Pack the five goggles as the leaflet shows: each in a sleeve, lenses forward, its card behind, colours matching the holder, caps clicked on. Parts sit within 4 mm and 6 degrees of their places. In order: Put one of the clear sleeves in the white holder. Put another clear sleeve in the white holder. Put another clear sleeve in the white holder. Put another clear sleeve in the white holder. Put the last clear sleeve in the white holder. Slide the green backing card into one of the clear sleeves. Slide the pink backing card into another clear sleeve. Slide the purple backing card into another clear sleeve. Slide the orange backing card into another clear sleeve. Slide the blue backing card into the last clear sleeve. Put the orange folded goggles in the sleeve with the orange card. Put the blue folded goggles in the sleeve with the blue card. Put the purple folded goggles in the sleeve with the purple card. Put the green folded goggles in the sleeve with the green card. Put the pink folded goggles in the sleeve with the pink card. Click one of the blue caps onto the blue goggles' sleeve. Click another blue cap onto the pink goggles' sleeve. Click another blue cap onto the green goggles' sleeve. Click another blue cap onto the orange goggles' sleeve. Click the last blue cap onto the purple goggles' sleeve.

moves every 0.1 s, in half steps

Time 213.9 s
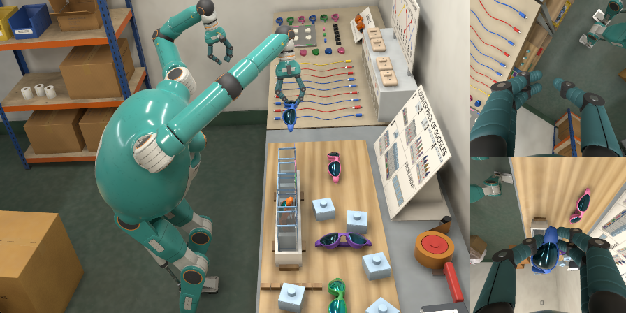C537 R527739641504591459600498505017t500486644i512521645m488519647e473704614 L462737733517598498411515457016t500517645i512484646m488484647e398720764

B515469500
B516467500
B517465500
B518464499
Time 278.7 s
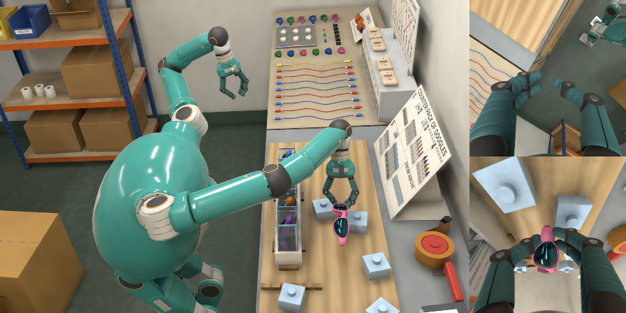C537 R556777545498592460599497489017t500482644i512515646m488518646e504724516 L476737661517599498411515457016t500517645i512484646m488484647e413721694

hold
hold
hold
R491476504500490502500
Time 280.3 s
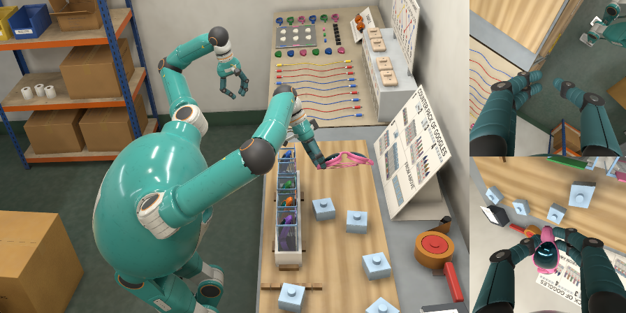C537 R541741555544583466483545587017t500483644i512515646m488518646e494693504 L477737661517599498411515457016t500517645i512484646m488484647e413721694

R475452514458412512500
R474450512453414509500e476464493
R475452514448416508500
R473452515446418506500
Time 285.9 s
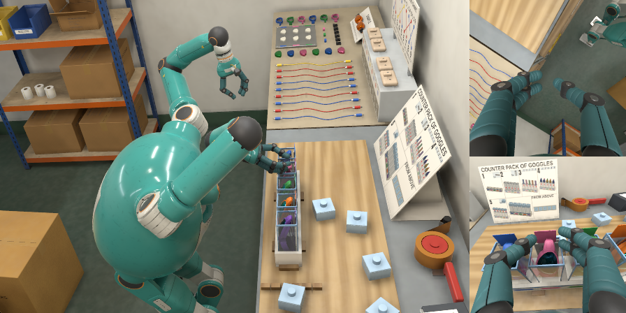C537 R515751572593536492490503401034t500474645i512524647m488525646e487687522 L477737661517599498411515457016t500517645i512484646m488484647e413721694

hold
R503476495502502501500t500499500i500502500m500502500
R512454489505504505500t500496500i500505500m500505500
R543452472522510515500t500488500i500513500m500513500e503480415
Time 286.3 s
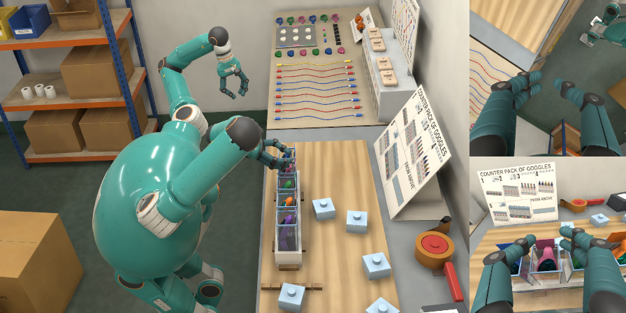C537 R517745571592539491488506401039t500471645i512527647m488528646e486684518 L476737661517598498411515457016t500517645i512484646m488484647e413721694

R574466458541518527500t500496500i500504500m500503500
R591482450554530537500t500491500i500509500m500508500
R591498452559538542500t500486500i500514500m500514500
R587512457557544542500t500483500i500517500m500517500
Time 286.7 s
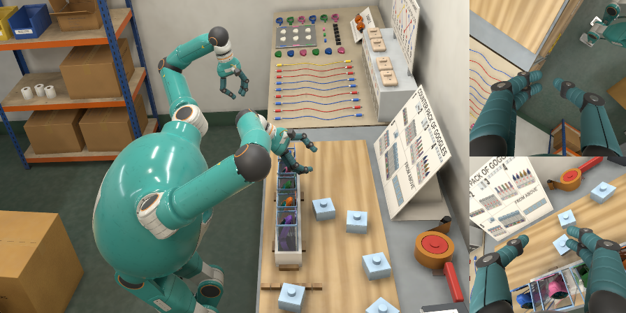C537 R536743560574566492459537417066t500457646i512541647m488541647e491689494 L477737661517599498411515457016t500517645i512484646m488484647e413721694

R585526458554548545500
R583540458547552544500
R579550461543558545500
R574558464538562547500e526552506
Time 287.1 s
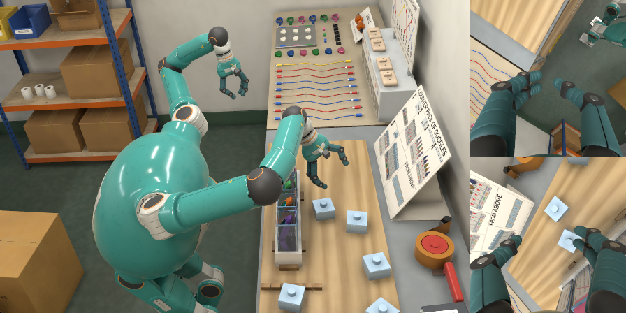C537 R552753551544590495418538457084t500449645i512549647m488549647e497701485 L477737661517598498411515457016t500517645i512484646m488484647e413721694

R570562467531562544500
R563564471524562542500
R555566473518560541500
R546568477513552536500
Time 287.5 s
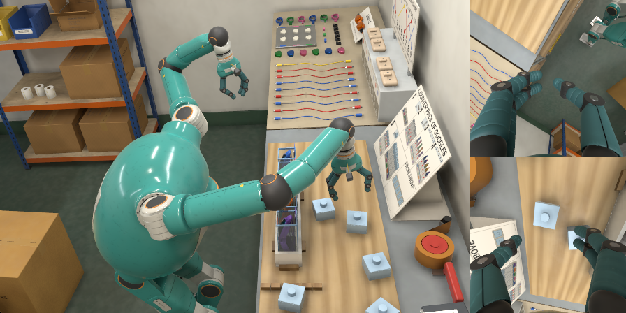C537 R565767544511599499401511504084t500449645i512550647m488550647e503714493 L477737661517599498411515457016t500517645i512484646m488484647e413721694

R537570483506542527500
R522560489502526516500
R511546493500512508500
R505524497
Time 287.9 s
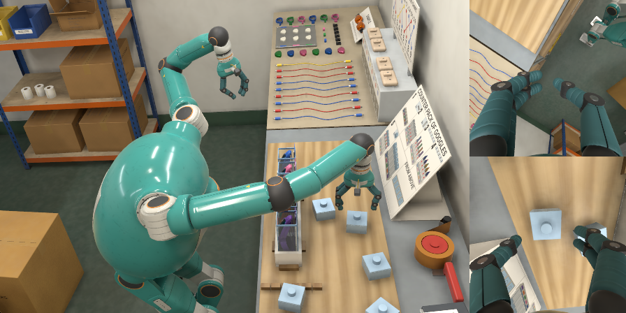C537 R568779542499600500402499521084t500449645i512550647m488550647e506724502 L477737661517599498411515457016t500517645i512484646m488484647e413721694

hold
hold
hold
hold
R501526496
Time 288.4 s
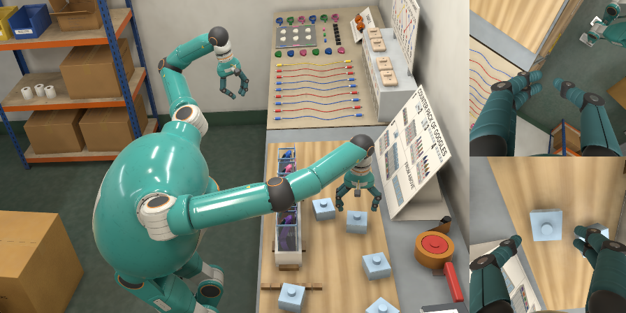C537 R569780542500600500402500521084t500449645i512550647m488550647e506725503 L476737661517599498411515457016t500517645i512484646m488484647e413721694

R502550491
R503554493e502520491
R501540498t500506500i500496500m500496500
R498530500t500514500i500489500m500488500
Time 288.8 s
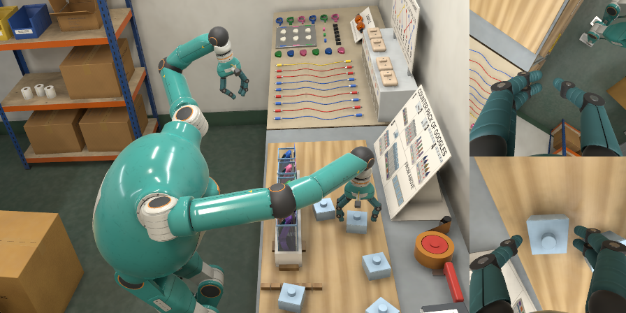C537 R569790541500600500402500521079t500452645i512548647m488548647e506729501 L477737661517599498411515457016t500517645i512484646m488484647e413721694

R498518500t500512500i500488500m500488500
R500508500i500488500m500488500
R500498502t500503500i500495500m500495500
R499474502502502500500t500505500
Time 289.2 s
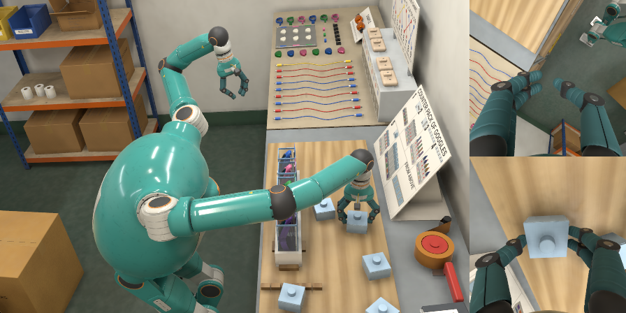C537 R569791541500600500402500521061t500460646i512538647m488538647e506730501 L477737661517599498411515457016t500517645i512484646m488484647e413721694

R495448505502506500500t500519496i500488498m500488498
R481422515500530500500t500531491i500479495m500479495
R468412528500556502500t500533489i500475494m500475494
R463416533501580504500t500534489i500472493m500472493e488446503
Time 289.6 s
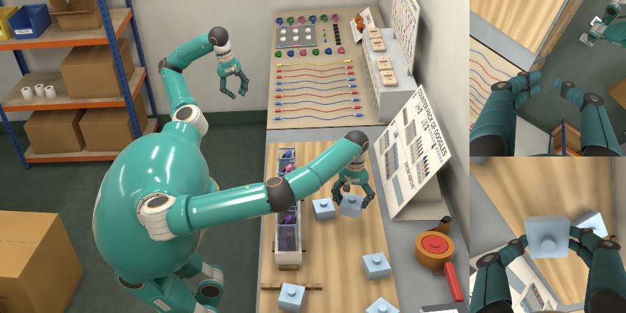C537 R564774545500600501413499549057t500463645i512537647m488537646e505722499 L476737661517599498411515457016t500517645i512484646m488484647e413721694

R462428531501594506500e489450507
R461432534501600506500e489454507
R459434534502600508500e489460507
R457436537500600508500e490462511
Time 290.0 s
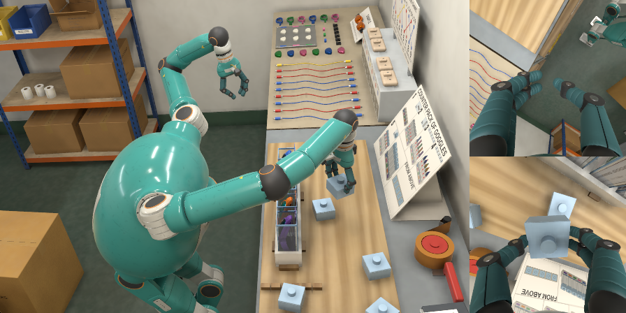C537 R555760553497600504469495595057t500463645i512537647m488537646e503712501 L477737661517599498411515457016t500517645i512484646m488484647e413721694

R456436539500600508500e484458512
R456442539498598509500e483460514
R454444540498600509500e484458518
R448448543498600511500e482456519
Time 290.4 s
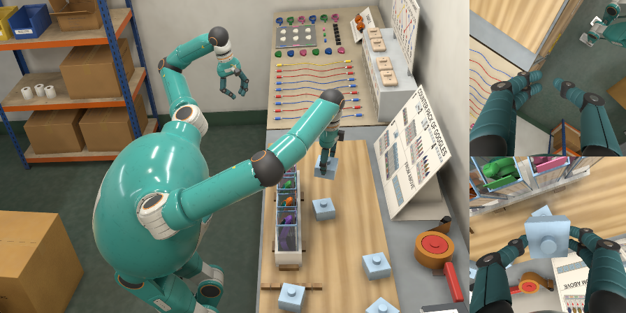C537 R545747562495600506542496591057t500463645i512537647m488537646e499703504 L477737661517599498411515457016t500517645i512484646m488484647e413721694

R447452545496600511500t500532490i500473494m500473494
R445456548496600511500
R444466550496598511500
R441472553494598512500e475462524
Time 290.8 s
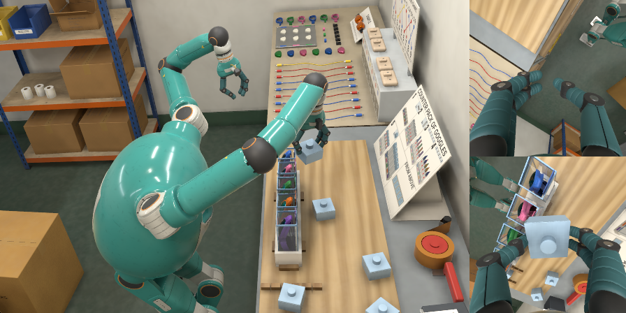C537 R533738573493599509592503539057t500463645i512537647m488537646e495695508 L477737661517599498411515457016t500517645i512484646m488484647e413721694

R439478553494592512500e473462525
R437490554496570509500e478472522
R443506548497546507500e486484518
R463518533499524504500e492492510
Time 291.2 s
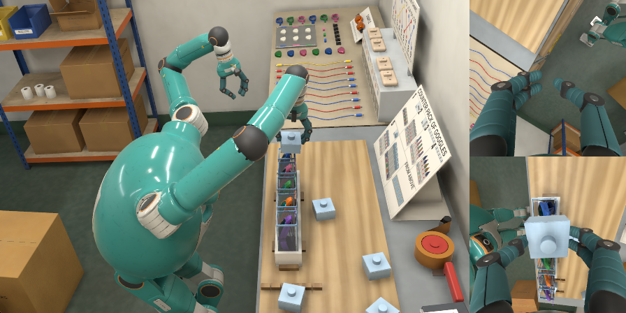C537 R520737584491599510599510494057t500463645i512537647m488537646e490688513 L476737661517599498411515457016t500517645i512484646m488484647e413721694

R481524517
R493518506
hold
R500500500
hold
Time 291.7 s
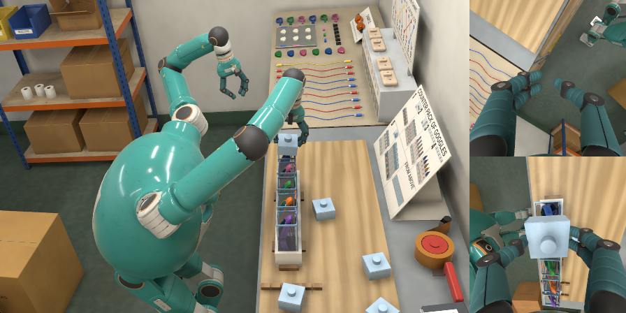C537 R519740585491599510599510492057t500463645i512537647m488537646e490689513 L476737661517599498411515457016t500517645i512484646m488484647e413720694

hold
hold
R501502520500500498500
R500506537499500496500
R499520531
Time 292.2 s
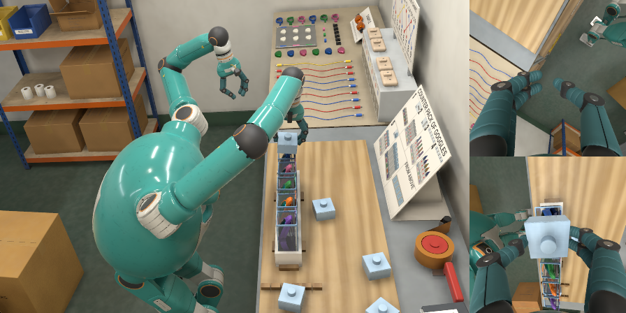C537 R519741589492599510599509493057t500463645i512537647m488537646e490690517 L476737661517599498411515457016t500517645i512484646m488484647e413720694

R501534514502500501500
R502536501505500503500
R501526498505500503500
R500518498
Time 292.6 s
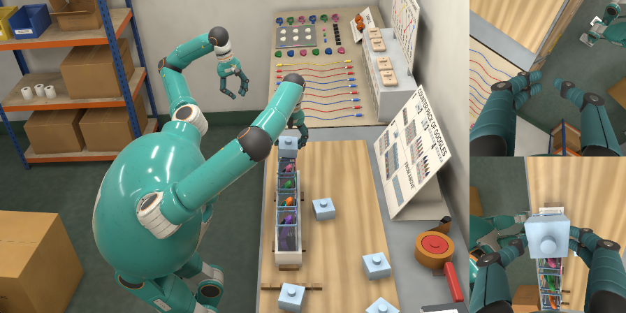C537 R519748591490599512599511493057t500463645i512537647m488537646e492693517 L477737661517599498411515457016t500517645i512484646m488484647e413720694

R500510502
R497504505
R494502508
R492500508497500497500
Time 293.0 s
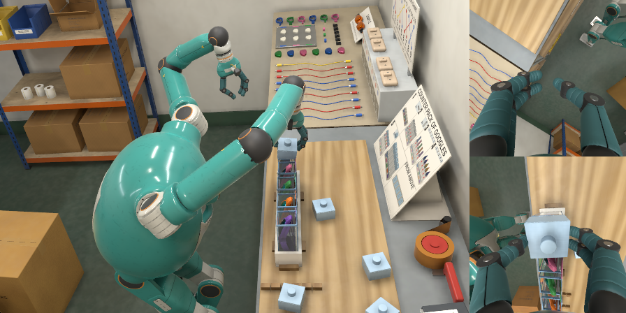C537 R519749592490599512599511493057t500463645i512537647m488537646e493693517 L477737661517599498411515457016t500517645i512484646m488484647e413720694

R494502508494500493500
R495504505489500490500e483484524
R495506505485500489500
R496506507485500489500
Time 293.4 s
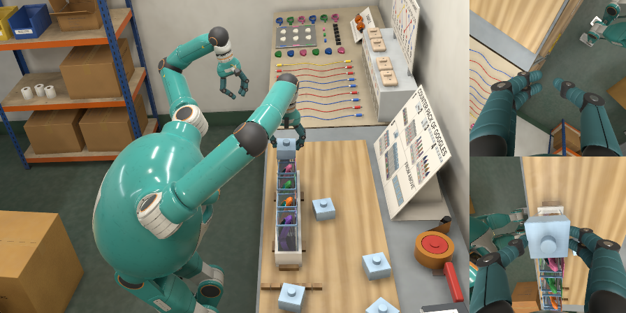C537 R518750593497600505600504492057t500463645i512537647m488537646e490691522 L477737661517599498411515457016t500517645i512484646m488484647e413721694

R497506505489502488500
R500510500494500493500
R501512498498500499500
R501512498
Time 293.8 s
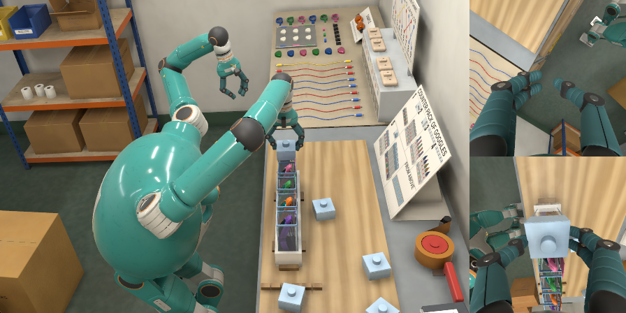C537 R518751593502600499600498492057t500463645i512537647m488537646e488690525 L476737661517599498411515457016t500517645i512484646m488484647e413721694

R500514498
hold
hold
R500512500
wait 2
R500506500
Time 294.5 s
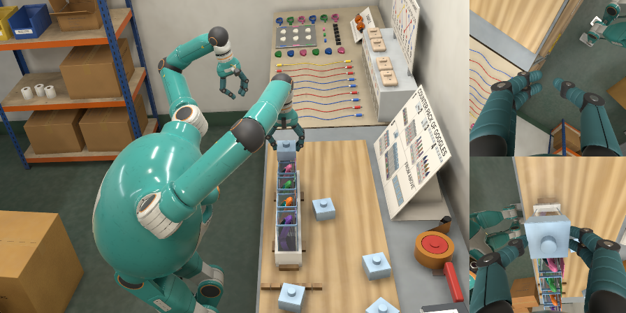C537 R518752593502600500600498492057t500464645i512537647m488537646e488690525 L476737661517599498411515457016t500517645i512484646m488484647e413721694

R500498500
R498492500
R498488500
hold
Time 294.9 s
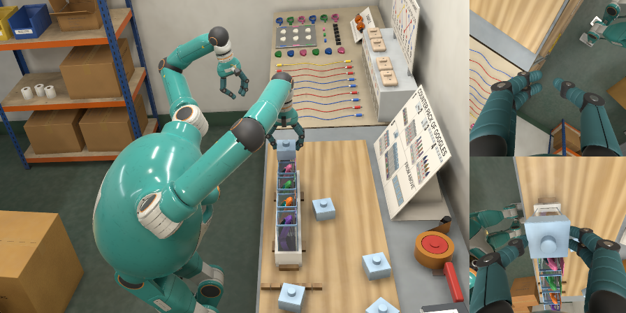C537 R518751593502600499600498492057t500463645i512537647m488537646e488690525 L477737661517599498411515457016t500517645i512484646m488484647e413721694

R500494500
hold
hold
R500504500500500500500
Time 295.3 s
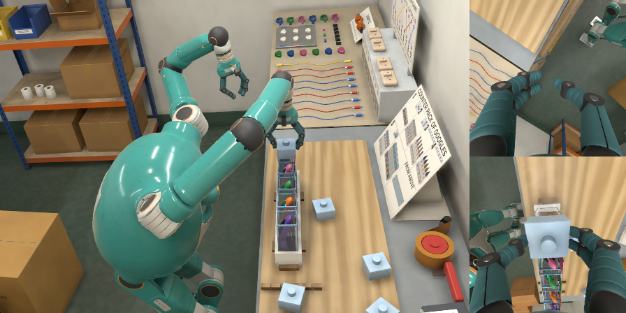C537 R518750593502600499600498492057t500463645i512537647m488537646e488690525 L477737661517599498411515457016t500517645i512484646m488484647e413721694

R500510498501500498500
R500510498
R500506500t500525494i500479496m500479496
Rt500508499i500493499m500493499
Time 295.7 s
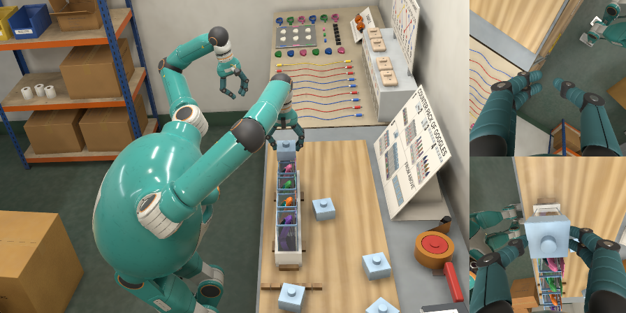C537 R518751593503600500600497492057t500463645i512538647m488537646e488690524 L476737661517599498411515457016t500517645i512484646m488484647e413721694

Rt500499500i500501500m500501500
Rt500498500i500502500m500502500
Rt500497500i500503500m500503500
Rt500497500i500504500m500504500
Rt500490500i500509500m500509500
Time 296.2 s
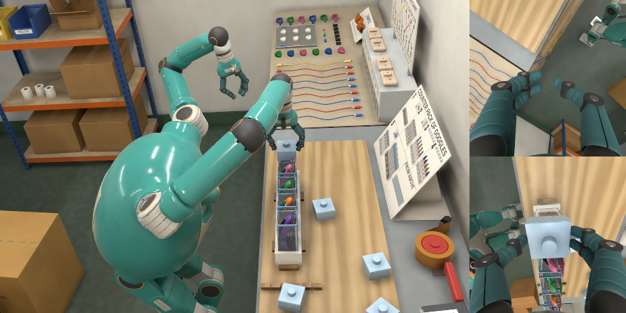C537 R518752593503600500600497492066t500459645i512542647m488542647e489690524 L477737661517599498411515457016t500517645i512484646m488484647e413721694

Rt500492500i500507500
Ri500504500m500504500
hold
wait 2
R500494500
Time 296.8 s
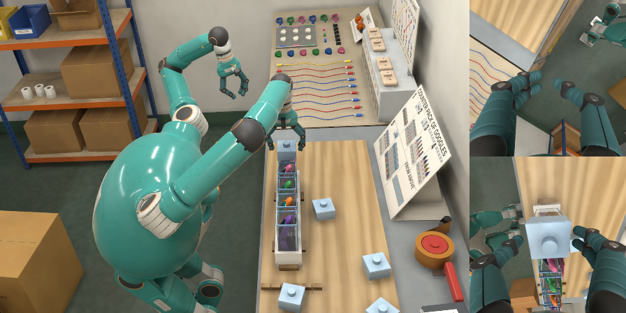C537 R517752593503600500600497492079t500452645i512547647m488548647e489690524 L476737661517599498411515457016t500517645i512484646m488484647e413721694

R501476498
R508454490500504500500t500498500i500502500m500501500
R527442467500518500500
R546440442500534500500t500497500i500503500m500503500e504490466
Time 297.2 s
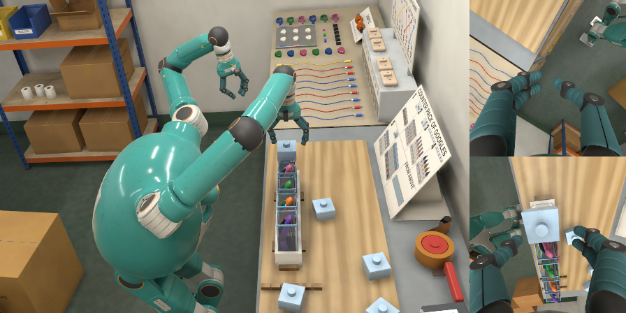C537 R521741588503600500598497483081t500450645i512549647m488548647e487688522 L476737661517598498411515457016t500517645i512484646m488484647e413721694

R562460424500554502500i500502500m500502500e510496456
R569488416502568501500
R565524419500572502500
R559556427500572502500
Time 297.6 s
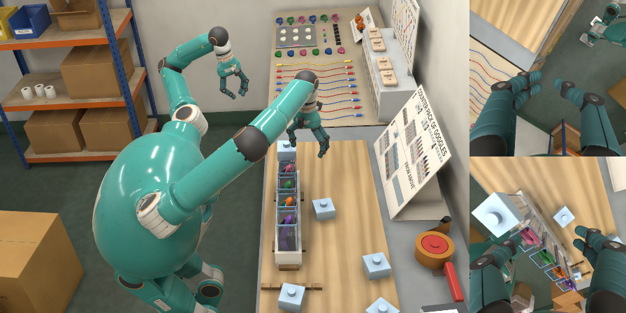C537 R535742571501600500578499438084t500449645i512550647m488550647e490688512 L476737661517599498411515457016t500517645i512484646m488484647e413720694

R549580439500574500500e518518463
R540594452500574500500
R527600467500570500500
R517600477500566500500
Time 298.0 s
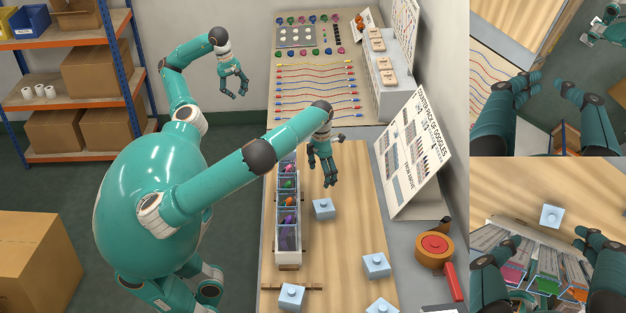C537 R543762561500600500535500406084t500449645i512550647m488550647e495694505 L476737661517599498411515457016t500517645i512484646m488484647e413721694

R511590487500554500500
R504576493500536500500e511520504
R501558498500520500500
R500540500500508500500
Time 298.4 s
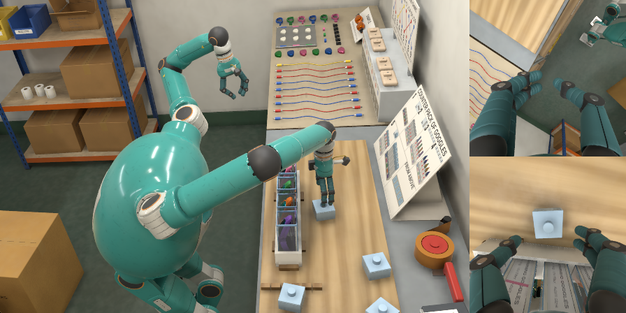C537 R544778560500600500511500401084t500449645i512550647m488550647e497699505 L476737661517599498411515457016t500517645i512484646m488484647e413721694

R500520500
hold
R500500500500500500500
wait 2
R504526499
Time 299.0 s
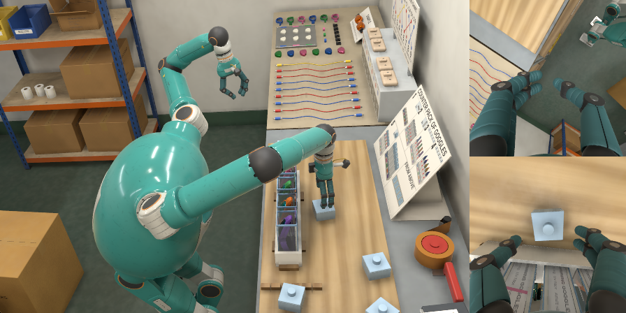C537 R544779560500600500511500401084t500449645i512550647m488550647e498700505 L476737661517599498411515457016t500517645i512484646m488484647e413721694

R505550497
R503554497
R502542500t500506500i500496500m500496500
R498530500t500514500i500489500m500488500
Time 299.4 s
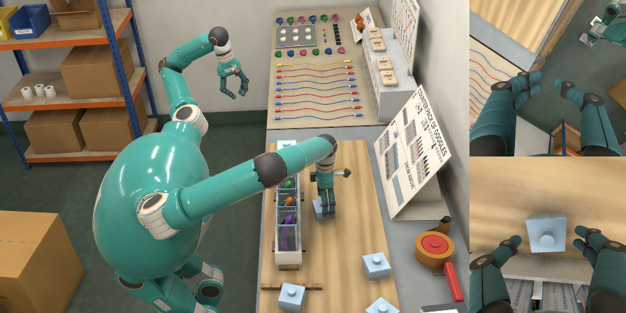C537 R545789559500600500511500401083t500450645i512550647m488549647e500706505 L477737661517599498411515457016t500517645i512484646m488484647e413721694

R498520500t500512500i500489500m500488500
Ri500488500m500488500
R500498500t500503500i500495500m500495500
R500474500t500499500i500495500m500501500
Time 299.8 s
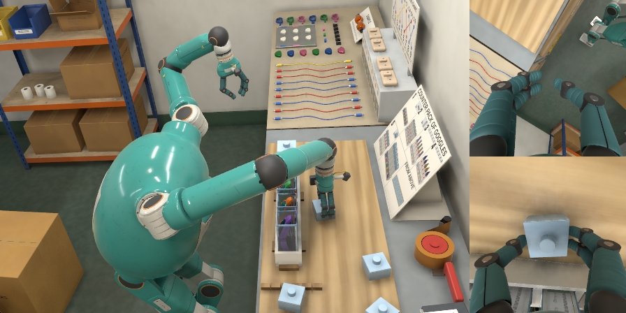C537 R545792559500600500511500401061t500460645i512538647m488538647e501707505 L477737661517599498411515457016t500517645i512484646m488484647e413721694

R500450500500496500500t500512499i500492499m500492499e489474496
R500420500502480501500t500525495i500483497m500482497e485462495
R498400500505460503500t500535490i500476494m500474494
R496390501507442503500t500533490i500475494
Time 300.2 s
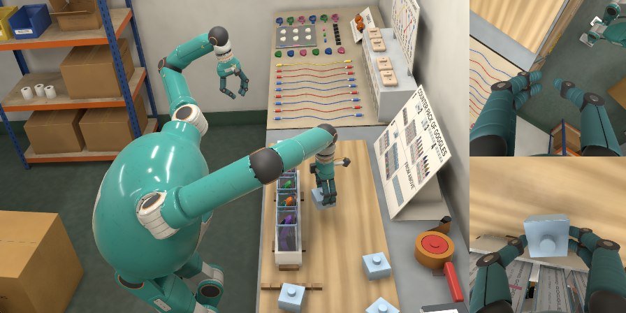C537 R544775559499600502526502403057t500463645i512537647m488537647e498700503 L476737661517598498411515457016t500517645i512484646m488484647e413720694

R494392501507430503500t500534489i500473493m500472493
R490388502507424503500t500533489
R482390504509422502500e485472499
R471394507511422502500t500532490m500473493e481468498
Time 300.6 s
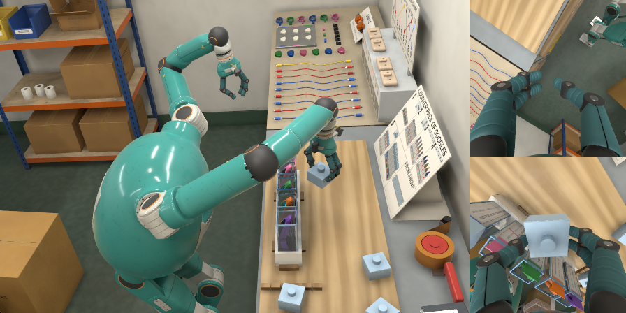C537 R542752560496600506573507432057t500463645i512537647m488537647e495694501 L477737661517599498411515457016t500517645i512484646m488484647e413720694

R459402510511424502500
R440426514510428500500
R422460518510434500500
R422494518506452501500
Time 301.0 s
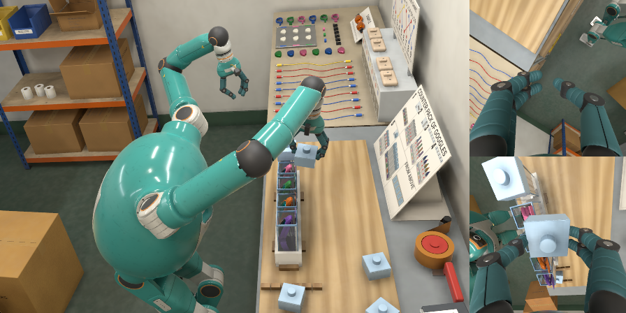C537 R529736563492599510597510479057t500463645i512537647m488537646e492689497 L476737661517599498411515457016t500517645i512484646m488484647e413721694

R434516516504472499500e492492475
R451524511502486500500e494494483
R467520508e496496491
R484512504
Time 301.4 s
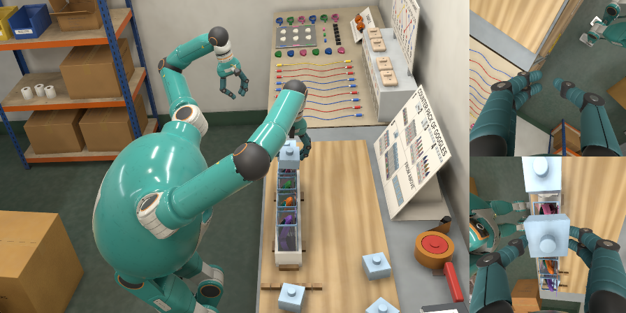C537 R518740566491599510599509493057t500463645i512537647m488537646e490688493 L476737661517599498411515457016t500517645i512484646m488484647e413721694

hold
R500500500
Rt500531491i500474494m500474494
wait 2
R502502516498502500500
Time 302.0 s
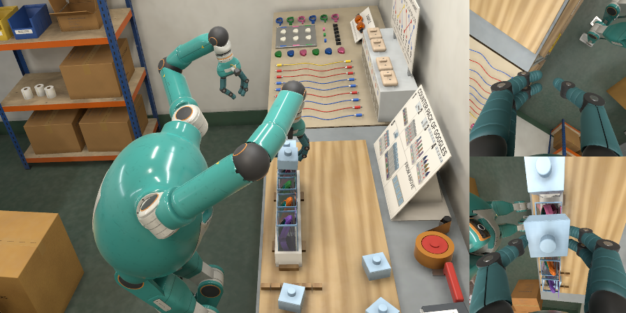C537 R517740566491599511599510493057t500463645i512537647m488537647e490688493 L476737661517599498411515457016t500517645i512484646m488484647e413721694

R503508530496504501500
R502522526
R501534514500502502500
R500534502505500503500
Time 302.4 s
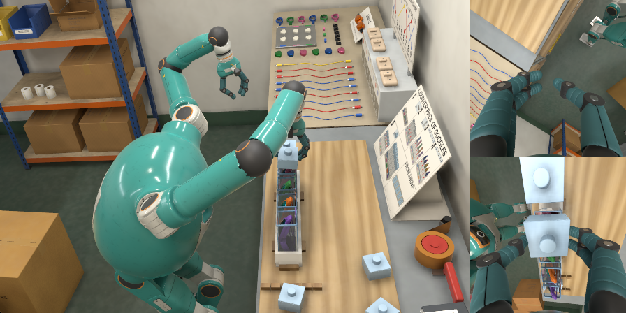C537 R518744571490599509599511491057t500463645i512537647m488537647e492690498 L476737661517599498411515457016t500517645i512484646m488484647e413721694

R501528498505500503500
R501518498
R500510502
R497504505
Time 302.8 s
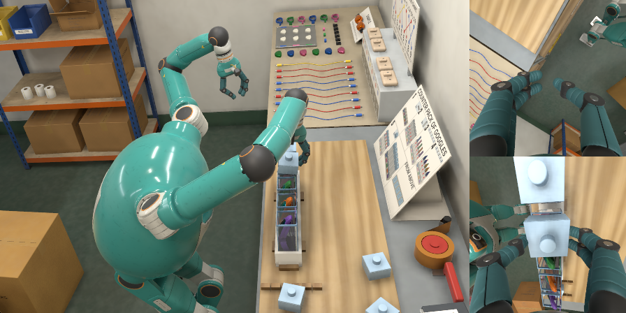C537 R518749571489599511599512491057t500463645i512537647m488537647e494692497 L477737661517599498411515457016t500517645i512484646m488484647e413721694

R494502508
R492500508497500497500
R494500508495500495500
R496504507489500490500
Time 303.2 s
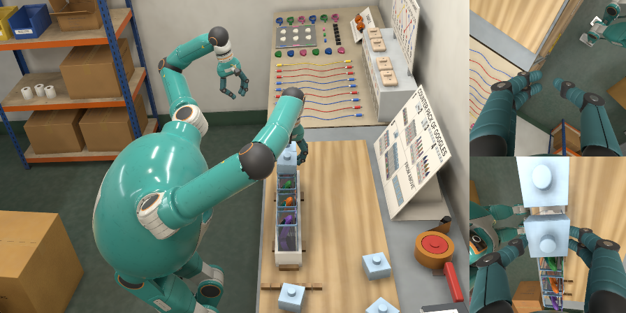C537 R517749572491599509599510491057t500463645i512537647m488537647e493692499 L477737661517599498411515457016t500517645i512484646m488484647e413721694

R497506505485502487500e486478530
R495506505485500487500
R497506505488500491500
R500510500
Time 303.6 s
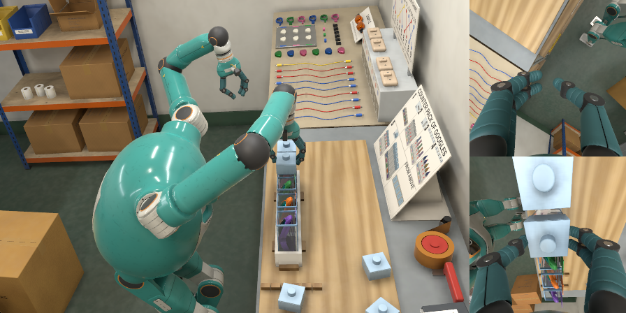C537 R516750573499600499599501490057t500463645i512537647m488537647e491688504 L476737661517599498411515457016t500517645i512484646m488484647e413721694

R501512498498500499500
R501512498
R500512498
hold
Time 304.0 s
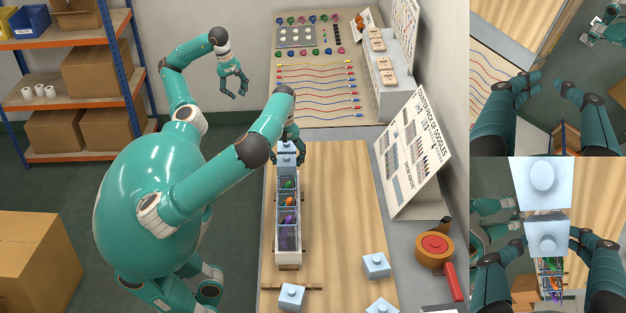C537 R516752573500600498599500490057t500463645i512537647m488537646e491688505 L476737661517599498411515457016t500517645i512484646m488484647e413720694

hold
R502504500
R502498500
R502492500
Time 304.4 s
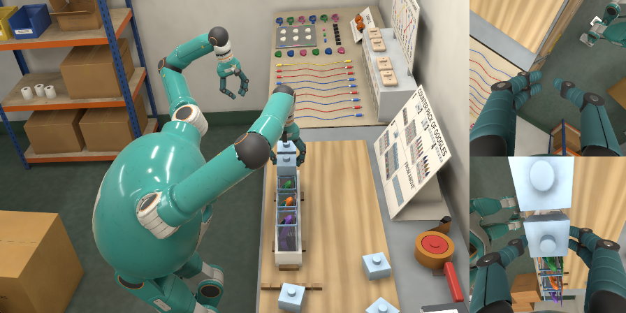C537 R516752573500600498599500490057t500463645i512537647m488537647e491688505 L476737661517599498411515457016t500517645i512484646m488484647e413721694

R500488500
hold
R500494500
hold
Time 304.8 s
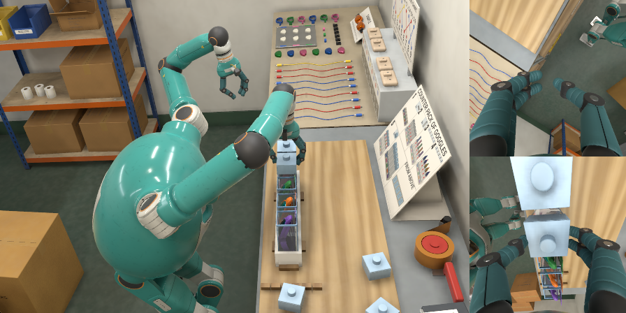C537 R516750573500600498599500490057t500463645i512537647m488537647e491688505 L476737661517599498411515457016t500517645i512484646m488484647e413721694

hold
R500500498
R500502498
R500506500500500498500
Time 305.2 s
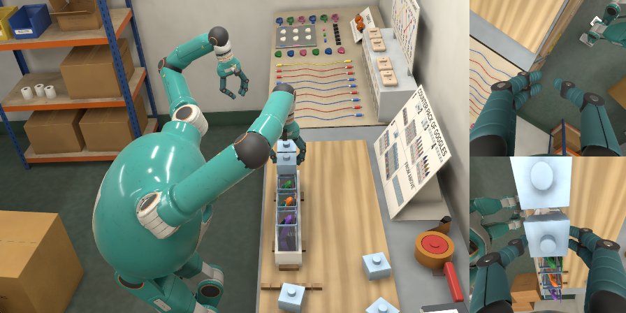C537 R516750573500600498599500490057t500463645i512537647m488537647e491688505 L476737661517599498411515457016t500517645i512484646m488484647e413721694

R500510500
R500508500
R500506500t500518496i500485497m500485497
R500502500t500502500i500499500m500499500
Rt500499500i500501500m500501500
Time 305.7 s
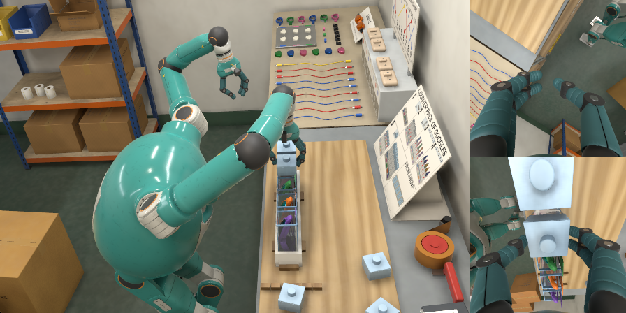C537 R516752573501600498599499490060t500462645i512538647m488538647e491688504 L476737661517599498411515457016t500517645i512484646m488484647e413721694

Rt500498500i500502500m500502500
Rt500497500i500503500m500503500
R500500500t500493500i500507500m500507500
Rt500490500i500508500m500508500
Rt500493500
